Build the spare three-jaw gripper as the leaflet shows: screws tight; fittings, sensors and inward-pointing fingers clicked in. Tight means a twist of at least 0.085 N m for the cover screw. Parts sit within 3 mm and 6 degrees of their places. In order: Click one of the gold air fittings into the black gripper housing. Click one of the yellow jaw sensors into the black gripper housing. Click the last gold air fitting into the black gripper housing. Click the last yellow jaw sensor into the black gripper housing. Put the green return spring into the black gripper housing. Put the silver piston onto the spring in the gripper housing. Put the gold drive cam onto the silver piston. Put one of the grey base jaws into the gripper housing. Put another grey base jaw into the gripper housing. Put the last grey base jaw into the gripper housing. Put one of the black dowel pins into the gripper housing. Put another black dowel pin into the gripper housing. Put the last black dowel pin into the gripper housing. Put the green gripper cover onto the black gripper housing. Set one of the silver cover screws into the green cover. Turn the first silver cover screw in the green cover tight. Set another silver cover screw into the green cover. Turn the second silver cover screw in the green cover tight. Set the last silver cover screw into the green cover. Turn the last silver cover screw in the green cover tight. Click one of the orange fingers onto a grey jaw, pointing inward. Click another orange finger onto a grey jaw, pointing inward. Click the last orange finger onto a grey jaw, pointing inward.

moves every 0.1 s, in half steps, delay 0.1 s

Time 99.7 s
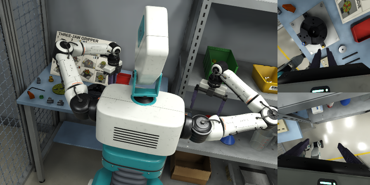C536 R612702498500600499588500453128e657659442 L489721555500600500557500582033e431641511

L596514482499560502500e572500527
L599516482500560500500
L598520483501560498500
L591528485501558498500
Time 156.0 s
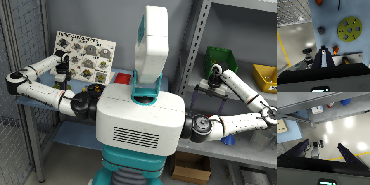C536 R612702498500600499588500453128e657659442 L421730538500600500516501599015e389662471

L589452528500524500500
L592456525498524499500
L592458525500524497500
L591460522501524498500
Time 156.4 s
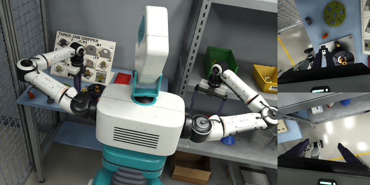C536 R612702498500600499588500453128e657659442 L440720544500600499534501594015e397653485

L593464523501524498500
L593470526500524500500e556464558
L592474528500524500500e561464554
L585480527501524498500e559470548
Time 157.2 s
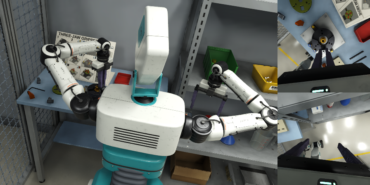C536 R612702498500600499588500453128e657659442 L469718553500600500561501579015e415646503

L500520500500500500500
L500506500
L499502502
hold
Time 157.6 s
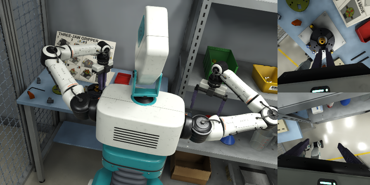C536 R612702498500600499588500453128e657659442 L469721553500600500561501579015e415647503

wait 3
L500500500
L498504499
L498506499
L498506499
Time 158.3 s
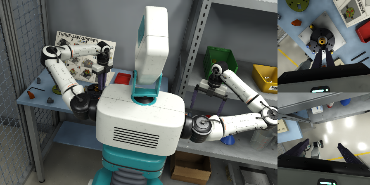C536 R612702498500600499588500453128e657659442 L469722553500600500561501579015e414648503

L500504500
L500504500
L500506500
L500508500
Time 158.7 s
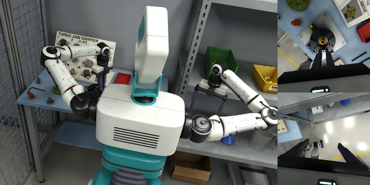C536 R612702498500600499588500453128e657659442 L469723553500600500561501579015e414648503

L500508500
L500510500
L500510500
L500508500
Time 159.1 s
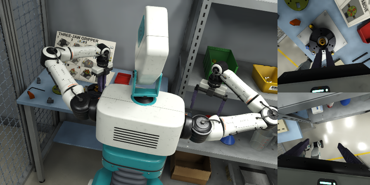C536 R612702498500600499588500453128e657659442 L469725553500600500561501579015e414649503

L498506499
hold
hold
L500502500500500500514
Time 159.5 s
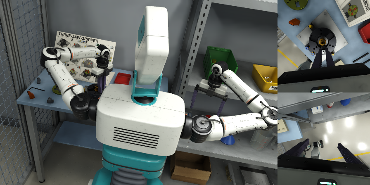C536 R612702498500600499588500453128e657659442 L469726553500600500561500579015e414649503

L500502500500500500511
hold
hold
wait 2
L500490500
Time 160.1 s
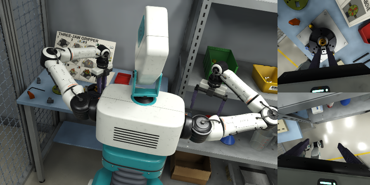C536 R612702498500600499588500453128e657659442 L469726553500600500561500579026e414649503

L500472500
L499452502500496500500
L496440499500490500500
L471452494500484500512
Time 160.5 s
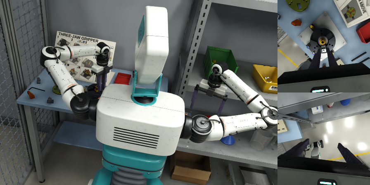C536 R612702498500600499588500453128e657659442 L469719553500600500559500581026e414646502

L434482486499478502500e460500464
L408508482497474500500e446512452
L402518483498474499500e445522448
L402520483500474500500e449528446
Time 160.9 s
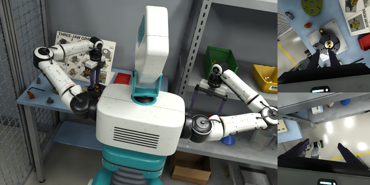C536 R612702498500600499588500453128e657659442 L454716550500600499544501590038e403649492

L402520483499474502500e453528444
L402522483499474502500
L403522481499474502500
L403522481502474501500
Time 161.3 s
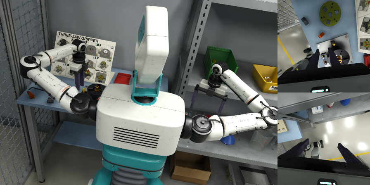C536 R612702498500600499588500453128e657659442 L433721546500600499526501597038e394656481

L403520481502474501500
L402518480499474502500
L402518480499474502500
L406522481499474502500
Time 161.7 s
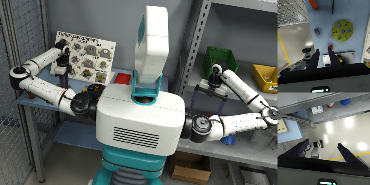C536 R612702498500600499588500453128e657659442 L411725542501600499506501600038e388663470

L413528482499476502500
L437532488502480501500
L468534494502484501500
L490526499499490502500
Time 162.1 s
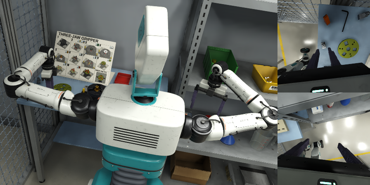C536 R612702498500600499588500453128e657659442 L396731538501600500490500599038e387667464

hold
hold
hold
hold
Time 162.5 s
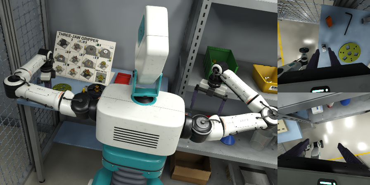C536 R612702498500600499588500453128e657659442 L395733538500600499487501599038e387666465

hold
L497518503
L495534503
L496538499
L498530499
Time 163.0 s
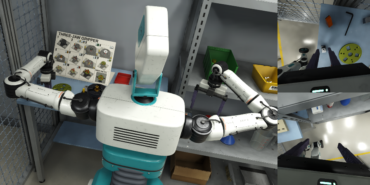C536 R612702498500600499588500453128e657659442 L394738539500600499487501599038e387667465

L500518500
L500508500
hold
hold
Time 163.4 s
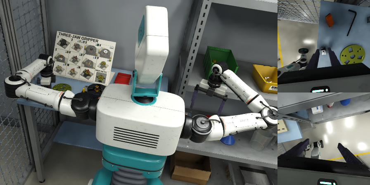C536 R612702498500600499588500453128e657659442 L394742539500600499487501599038e387667465

L500500500502500501462
hold
hold
hold
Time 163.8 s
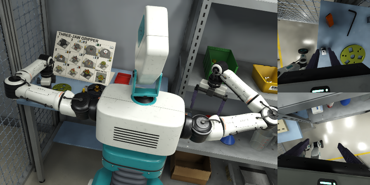C536 R612702498500600499588500453128e657659442 L394742539500600500487500599027e387667465

hold
hold
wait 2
L500482500
L505462504498498499500
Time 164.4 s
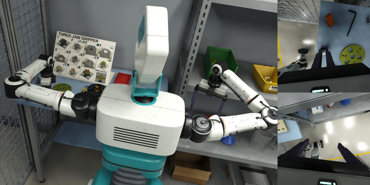C536 R612702498500600499588500453128e657659442 L394741539500600499487501599015e387667465

L526446509500494500500
L552442515500492500500
L571448521500490500500
L584456524500490500500
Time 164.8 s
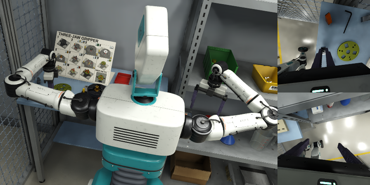C536 R612702498500600499588500453128e657659442 L402730541500600500482500598015e388664469

L589460525500490500500
L592460525500490497500e522466545
L593462523500490497500e528460550
L594464525500490500500
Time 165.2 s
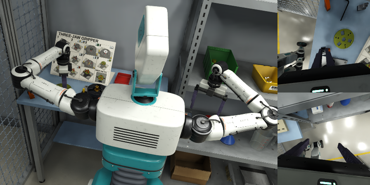C536 R612702498500600499588500453128e657659442 L421721547500600499474501597015e393657480

L593466526500490500500
L593468526501492498500
L593468526501492498500
L586476525500490500500
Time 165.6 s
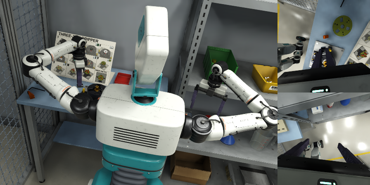C536 R612702498500600499588500453128e657659442 L442714552500600499468501595015e402650492

L560506519500490500500
L531538510501494498500
L510546503
L503536500501498498500
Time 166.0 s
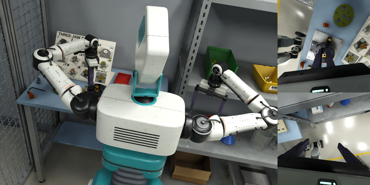C536 R612702498500600499588500453128e657659442 L453717555500600499462501593015e407650497

L500520497
L498508499500500500500
hold
L500500500
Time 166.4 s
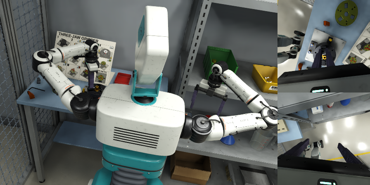C536 R612702498500600499588500453128e657659442 L453721555500600500462501592015e407651497

L501498498
hold
hold
hold
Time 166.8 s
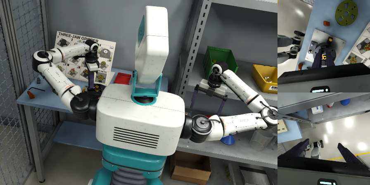C536 R612702498500600499588500453128e657659442 L453721555500600499462501592015e407651497

L498500499
L500502497500498500500
L500504497
L500506497500498500500
L500506497
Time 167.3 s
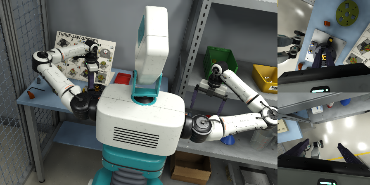C536 R612702498500600499588500453128e657659442 L453722555500600499460501592015e406652497

L501504498e500492497
L500506500e501492498
L500508500e502500501
L501510498
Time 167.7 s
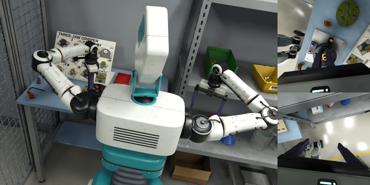C536 R612702498500600499588500453128e657659442 L453723555500600500460500592015e406651497

L501512498
L500510497
L500508497
L500506497
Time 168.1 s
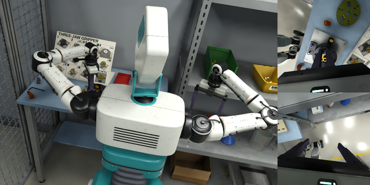C536 R612702498500600499588500453128e657659442 L453726555500600500460500592015e406652497

hold
L501502498
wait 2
L500500497498500499514
L500500497498500499511
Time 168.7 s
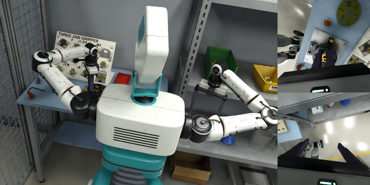C536 R612702498500600499588500453128e657659442 L453726555500600500460500592015e406652497

hold
hold
hold
hold
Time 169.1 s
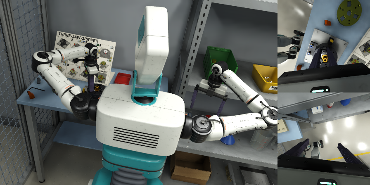C536 R612702498500600499588500453128e657659442 L453726554501600499460501592026e406652497

L500490500
L501470498
L497452500501494498500
L489440504504484495500
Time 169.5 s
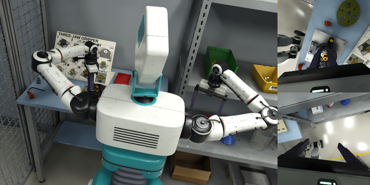C536 R612702498500600499588500453128e657659442 L453720554501600500459501591026e406651496

L463454513507472495512
L427482525511464493500
L405506535514460493500
L398514540514458493500
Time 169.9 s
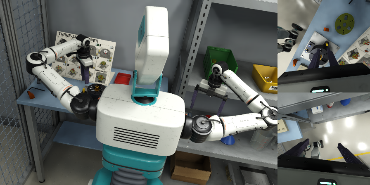C536 R612702498500600499588500453128e657659442 L440715559505600508437497578038e399653489

L398516540514458493500e475516468
L398518540515460494500
L397516539515460494500
L397516536512458495500
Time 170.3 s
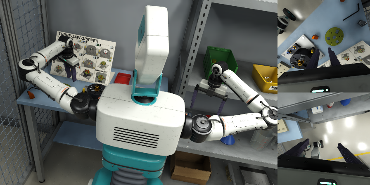C536 R612702498500600499588500453128e657659442 L417719568506598520416494554038e394657482

L398514537512458495500
L398514540515460494500
L398516540517460496500
L398518540515458494500
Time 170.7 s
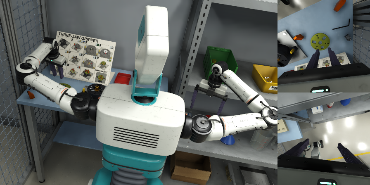C536 R612702498500600499588500453128e657659442 L395722577503595531403495525038e393660481

L400516541514458496500
L400516541514460496500e513502524
L404520539515460494500e516504527
L408522535515460494500e520510532
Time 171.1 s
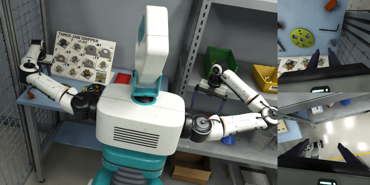C536 R612702498500600499588500453128e657659442 L373726585497591540400499494038e396661486

L430528527513464498500
L465532517510474501500
L489526507506486502500
L496512502503494503500
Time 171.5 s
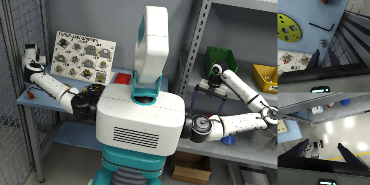C536 R612702498500600499588500453128e657659442 L363732589489589545403501475038e398664489

hold
hold
L503500500
hold
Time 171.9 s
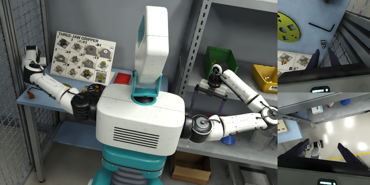C536 R612702498500600499588500453128e657659442 L363732589488588545404501474038e398664489

L500500500
hold
hold
L499514502
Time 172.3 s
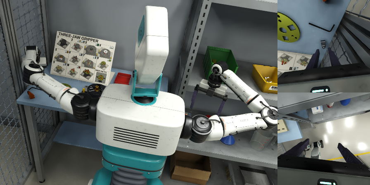C536 R612702498500600499588500453128e657659442 L363732589488588546404501474038e398664489

L496530502500502500500
L496536502
L497534500
L500522500
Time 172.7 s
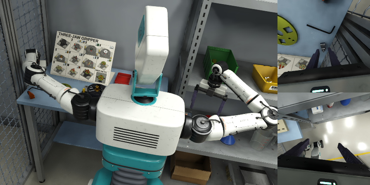C536 R612702498500600499588500453128e657659442 L363739589489588545403501475038e399667490

L502508501
hold
L500500500
hold
L500500500500500500462
hold
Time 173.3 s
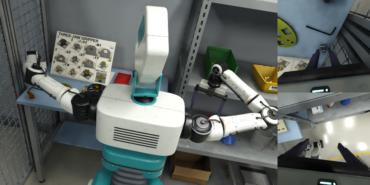C536 R612702498500600499588500453128e657659442 L363741589489588546403501475038e399667490

hold
hold
hold
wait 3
L500480500
